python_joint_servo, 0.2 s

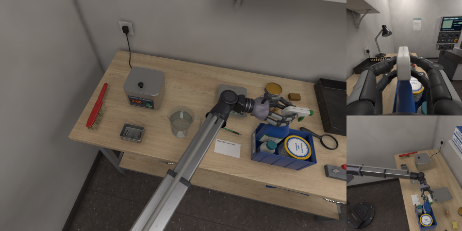R joints 65 235 236 91 69 0, 282 -1037 286, -70 -71 -2, -71 70 0, 17, tips 18 -17 145, 18 15 146, -18 20 146, -18 -21 146. Torso joints 863. Camera 200 -444 897, 44 -28 -85, -53 -85 1
arm.servo_j([1.133, 0.235, 0.236, 1.597, 1.213, -0.007])
arm.gripper.move(0.017)
arm.move_thumb(0.018, -0.017, 0.145)
arm.move_index(0.018, 0.015, 0.146)
arm.move_middle(-0.018, 0.020, 0.146)
arm.move_ring(-0.018, -0.021, 0.146)
torso.move(0.863)

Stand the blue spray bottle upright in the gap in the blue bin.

arm.servo_j([1.132, 0.235, 0.236, 1.577, 1.213, 0.000])
arm.gripper.move(0.002)
arm.move_thumb(0.019, 0.012, 0.130)
arm.move_index(0.018, -0.032, 0.111)
arm.move_middle(-0.018, -0.029, 0.113)
arm.move_ring(-0.018, 0.030, 0.109)
torso.move(0.836)
